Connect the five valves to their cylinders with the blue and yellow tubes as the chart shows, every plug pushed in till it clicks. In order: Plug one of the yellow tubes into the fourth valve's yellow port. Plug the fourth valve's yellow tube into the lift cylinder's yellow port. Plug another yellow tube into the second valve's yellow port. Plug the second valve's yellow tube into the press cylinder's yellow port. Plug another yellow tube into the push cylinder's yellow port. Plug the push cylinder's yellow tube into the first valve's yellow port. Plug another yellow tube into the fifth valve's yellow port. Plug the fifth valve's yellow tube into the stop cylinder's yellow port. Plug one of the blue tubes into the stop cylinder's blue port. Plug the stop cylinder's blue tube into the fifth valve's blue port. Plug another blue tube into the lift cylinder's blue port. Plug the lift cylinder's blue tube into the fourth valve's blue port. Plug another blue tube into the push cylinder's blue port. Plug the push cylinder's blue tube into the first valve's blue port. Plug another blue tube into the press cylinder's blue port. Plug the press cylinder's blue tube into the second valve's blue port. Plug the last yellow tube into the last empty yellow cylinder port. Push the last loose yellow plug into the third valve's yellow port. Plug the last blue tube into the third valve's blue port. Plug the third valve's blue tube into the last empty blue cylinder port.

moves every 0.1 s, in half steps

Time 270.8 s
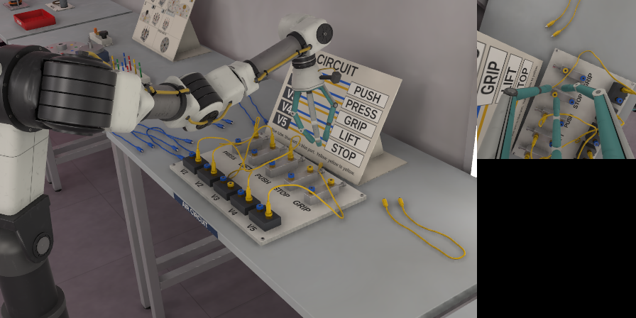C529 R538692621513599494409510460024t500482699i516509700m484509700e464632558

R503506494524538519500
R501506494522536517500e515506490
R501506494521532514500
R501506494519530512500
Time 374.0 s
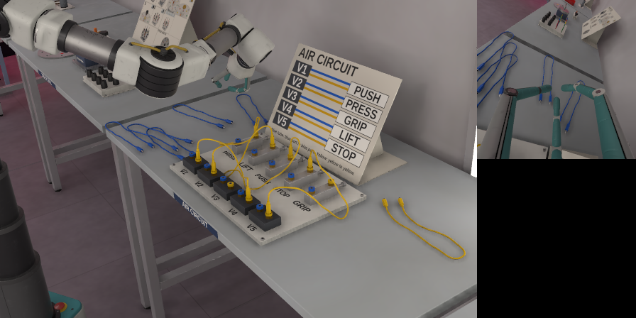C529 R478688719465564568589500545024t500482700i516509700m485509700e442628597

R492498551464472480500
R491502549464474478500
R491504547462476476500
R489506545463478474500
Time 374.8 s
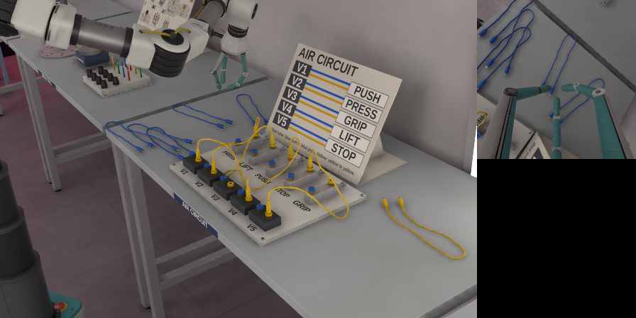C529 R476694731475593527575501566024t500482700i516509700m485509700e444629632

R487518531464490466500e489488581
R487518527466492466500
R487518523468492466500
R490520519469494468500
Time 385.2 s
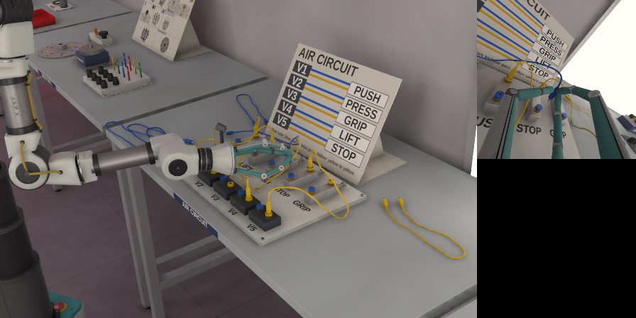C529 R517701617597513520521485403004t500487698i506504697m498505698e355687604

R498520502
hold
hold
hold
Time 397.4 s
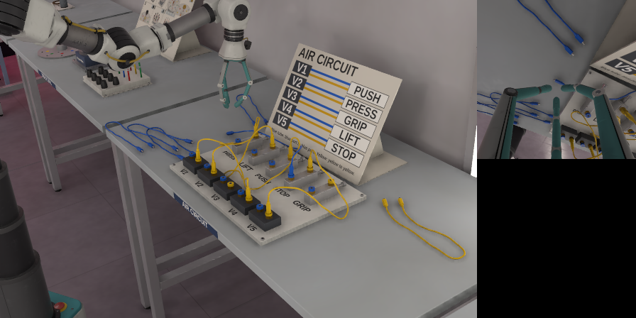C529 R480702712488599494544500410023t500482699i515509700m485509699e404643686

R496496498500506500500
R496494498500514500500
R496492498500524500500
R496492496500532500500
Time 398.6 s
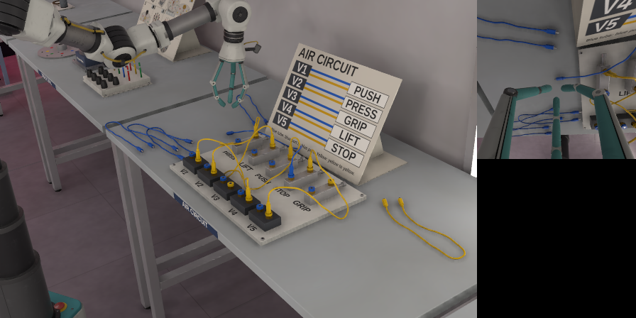C529 R479701710486599503483500401023t500482699i515509700m485509699e401642689

R493496489500550500500
R491498489500550500500
R493498489500550500500
R493500489500550500500e490484517
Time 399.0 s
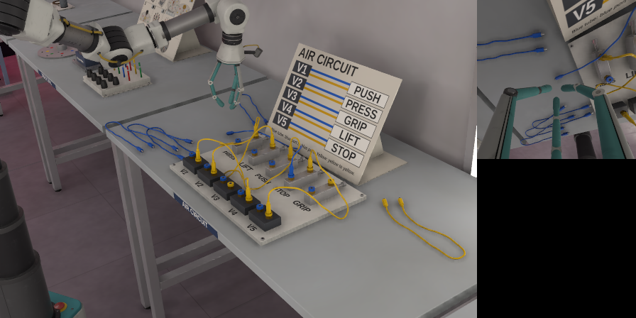C529 R479701709487599507456500410023t500482699i515509700m485509699e399642690

R495500489498548500500e489474523
R493502491498546500500e489470527
R493502493498540500500e491468525
R493502493500536500500e493470523
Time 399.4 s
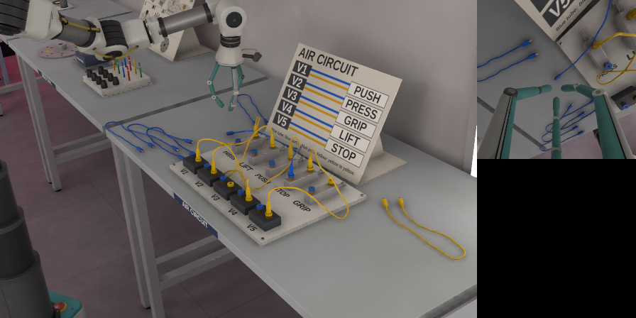C529 R478701708489599509434500424023t500482699i515509700m485509699e396638694

R494502495500530500500e496476516
R496500496498524500500
R496500498498518500500
R496498498498514500500
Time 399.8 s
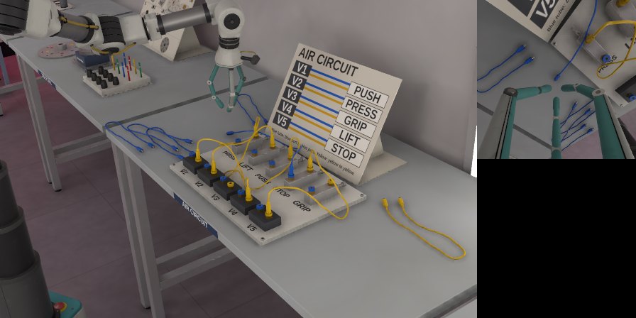C529 R478702708490599511425500434023t500482699i515509700m485509699e394635697

hold
hold
hold
hold
R498512500t500505500i496497500m504498500
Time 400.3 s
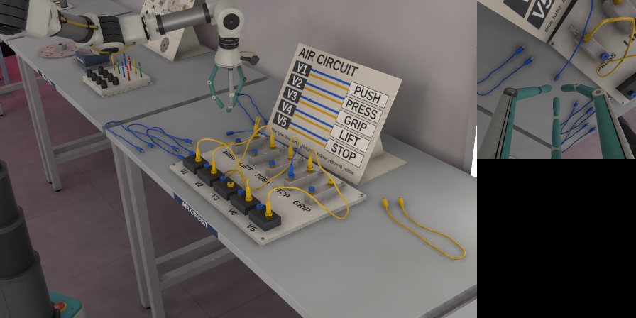C529 R478702707491599510423499436023t500482699i515509700m485509699e394635697

R498528498
R500548498t500501499i498499499m502499499
R502560496502502498500t500508497i489494496m510494496
R502570498t500501500i499500500m501500500
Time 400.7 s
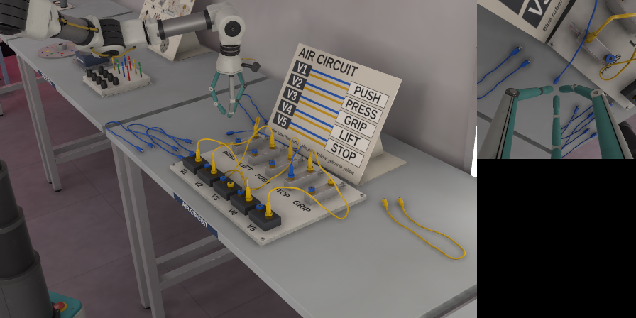C529 R479709707491599510423499436011t500487698i510506698m490506698e395637696

R500572498502504498500
R498568498i505503502
R498560498m498501501
R498550498
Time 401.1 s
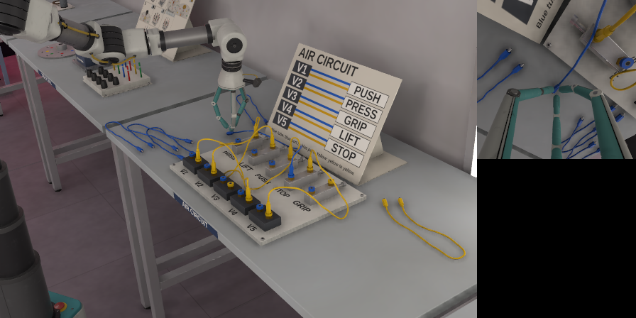C529 R479721707491599511422500437013t500487699i511507699m489507699e395642693

R498540498
R498530500
R496520500
R496510500
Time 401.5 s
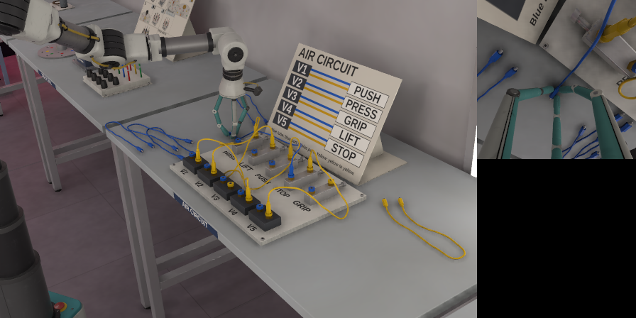C529 R480726707491599511422500438014t500486699i510507699m488508700e396643691

hold
R496508502t500499500i500499501
Ri499498501
hold
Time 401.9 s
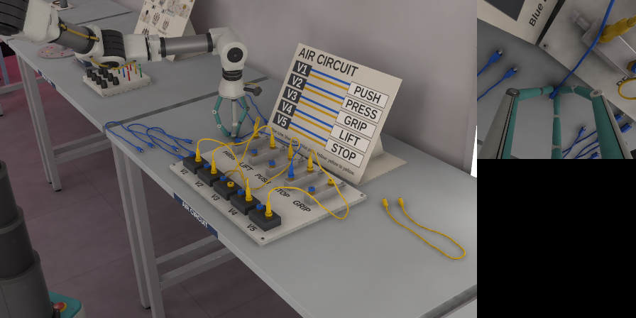C529 R480726707492599511422501438014t500486699i509506698m488508700e396644691

Ri503501501
Rt500510497i491494497m514491495
Rt500520492i478486490m526484487
Rt500528488i469480483m533479481
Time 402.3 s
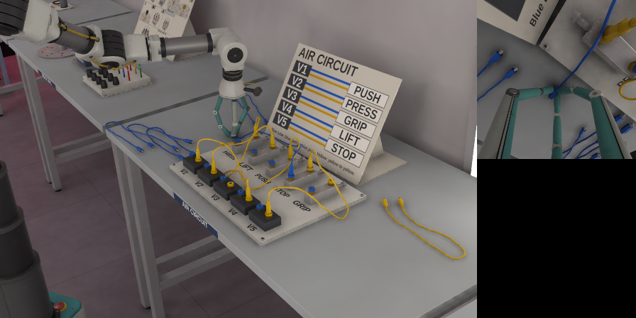C529 R480726707492599511422501438006t500487698i506505697m496506698e396644691

Ri472481484m525480485
Rm523480487
Rt500526490i473480484m522480487
hold
hold
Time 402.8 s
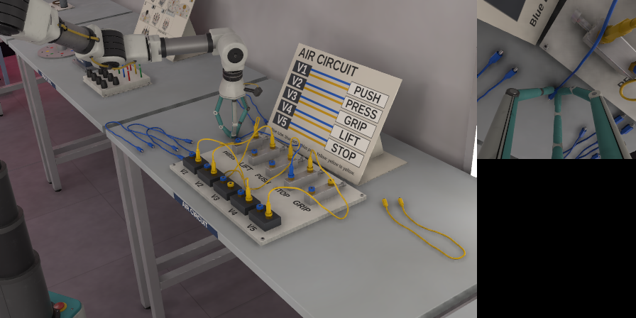C529 R480726707492599512422501438005t500488698i505505697m497506697e396644691

R492490501
R492472501t500526489i474479484m521479487
R494442501
R498412498498498500500t500520492i483484490m512484492
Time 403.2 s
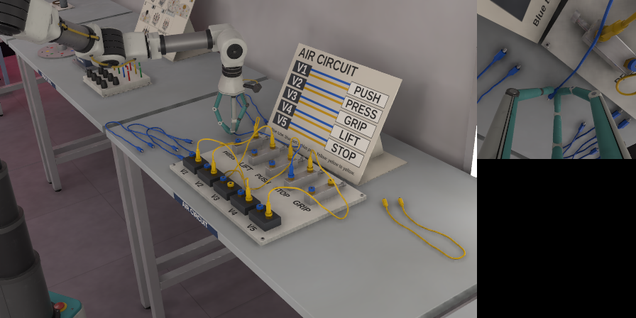C529 R479722707492599512422501438004t500488698i505504697m496505697e395643692

R501386488494490495500t500519493i485484491m511485493
R506370481489480491500m511484493
R511360475485472488500
R515356473483468486500t501522492i483483490m512483493
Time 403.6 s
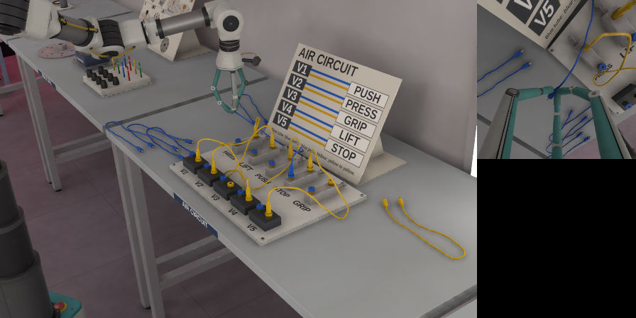C529 R481701704496600505429501429005t500487698i505504697m496504697e394638696

R517356472484468484500t500519493i482488491m518487490e508452523
R518358468484468482500e505446527
R518358466484468480500i482488491e498436532
R518358462482468480500e501442526
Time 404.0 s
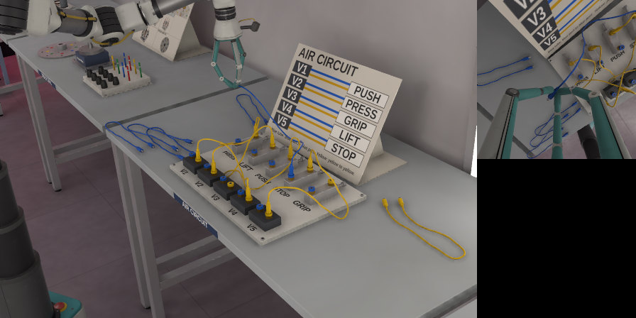C529 R485679699506600497443501418005t500487698i505504697m496505697e393630700

R519362456482468478500e497442526
R520366446483468476500t500520493i480487490m520486490e498456518
R518374432483466474500t500519493i482488491m518487491e499474510
R517384419483466470500e500494502
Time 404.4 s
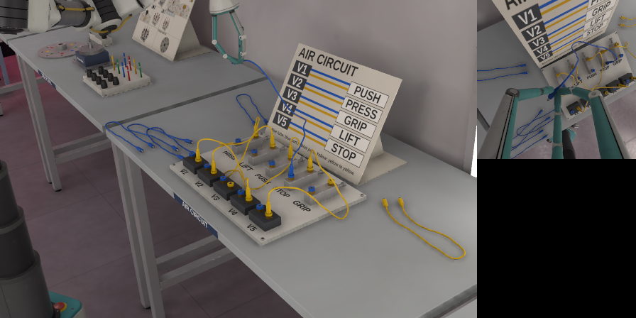C529 R490657689521597490460499408005t500487698i505505697m497505697e392622704

R515400405483464468500
R514418391486466466500
R510442374486466466500
R509462364488468466500
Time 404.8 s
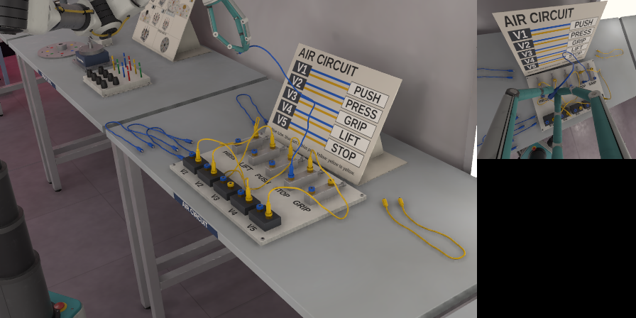C529 R494644671541590489478498402005t500487698i505505697m497505697e391625703

R504484356488470466500
R502500353490470465500
R498516351492472467500
R498528353492474467500e520576444
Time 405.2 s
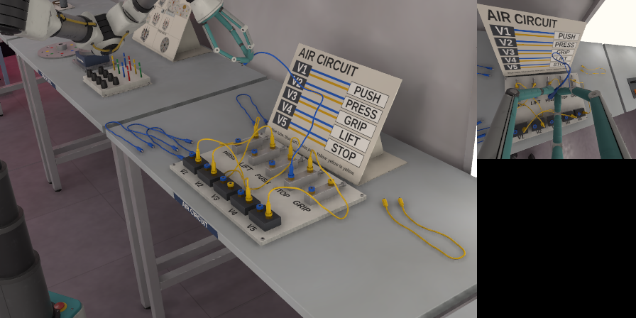C529 R496644648559581493494495400005t500487698i505505697m497505697e393635698

R496538355494476467500e523580436
R496546357494476467500e524582428
R494552358496474465500e523582420
R493558360498474466500e522582412
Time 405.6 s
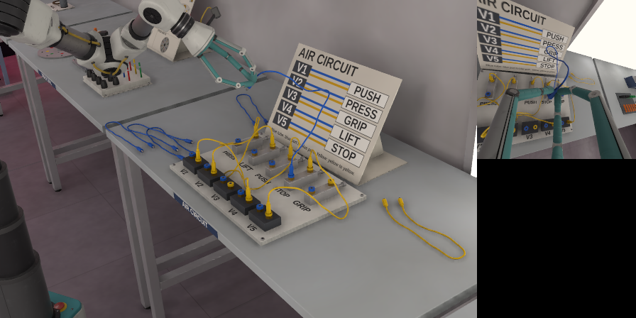C529 R497652625573568500508492401005t500487698i505505697m497505697e396648687

R491564362498476464500
R491570366500476464500
R490578370500474462500e495592383
R490584376502472462500i481487491m518486491e486592374
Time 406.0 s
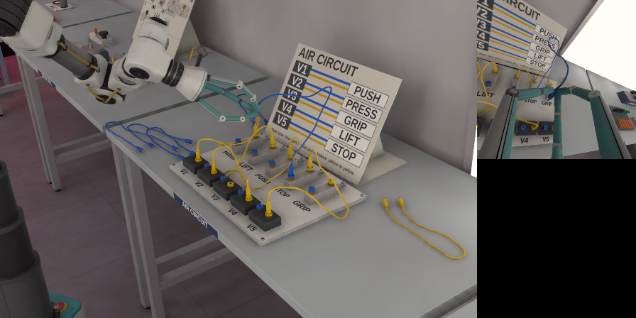C529 R497664604584552512520489403005t500487698i505505697m497505697e398662671

R491590384504472460500t500520493i480486490m519485490
R490592394505472458500t500523491i476485487m523483487
R490594412507472456500t500521492i478486488m520485488
R490592426509472457500t500523491i476485487m522483487
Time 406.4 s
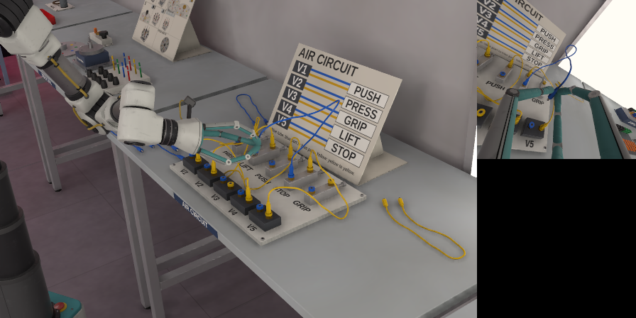C529 R497678589591532528533486407004t500487698i505505697m497505697e393675652

R492588445510474461500t500519493i481487490m517486490e482536407
R492586461510478465500e487526420
R494586479507486475500e490518445
R495586491e488512462
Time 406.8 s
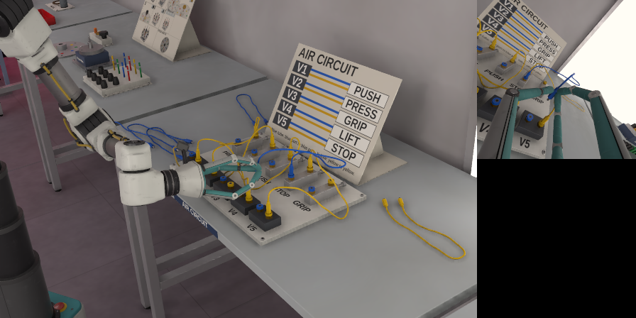C529 R496692583591514540542483411005t500487698i505505697m497505697e389680639

R496578500e490508477
R496566502e492506483
R498550502e498504486
R498536500
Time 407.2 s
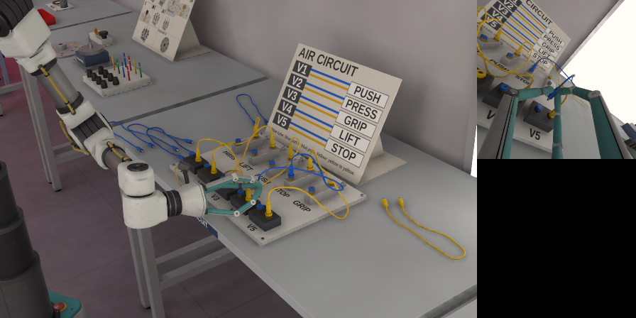C529 R496703584591512540542483411005t500487698i505505697m497505697e387681636

R498520500
hold
hold
hold
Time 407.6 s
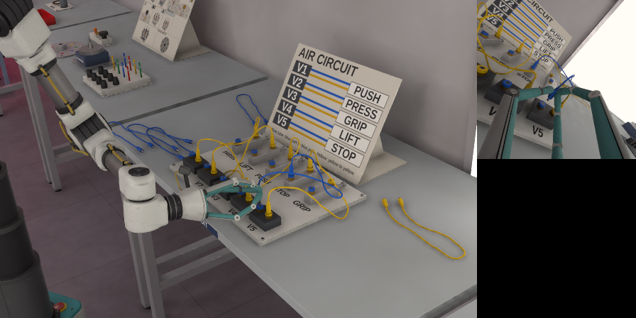C529 R496705583591513540542483411005t500487698i505505697m497505697e387682636

hold
hold
hold
hold
